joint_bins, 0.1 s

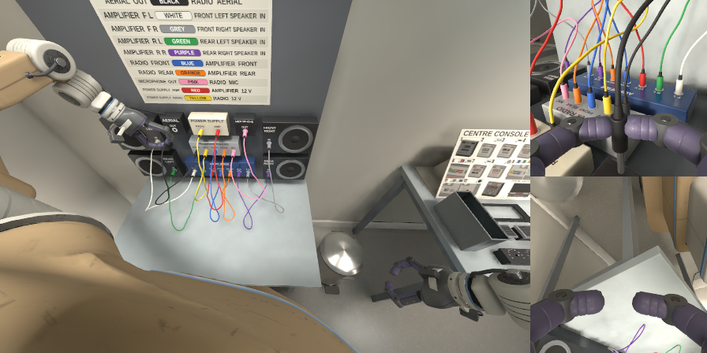R joints 73 59 -100 121 -47 -12 -22, 315 -217 171, 12 42 -90, -96 27 0, 20, tips 0 -19 130, 0 18 131. L joints 96 85 -92 76 -77 30 20, 361 522 316, 32 -47 -83, -33 76 -56, 6, tips 0 12 129, 0 -11 129. Torso joints 590. Base. Head 26 50. Camera 85 35 715, 57 28 -77, 43 -90 0

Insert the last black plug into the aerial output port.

128 128 128 128 128 128 128 41 128 128 128 128 128 128 128 128 128 127 128 128 128 0 128 128 128 128 128 128 128 128 128 128 128 128
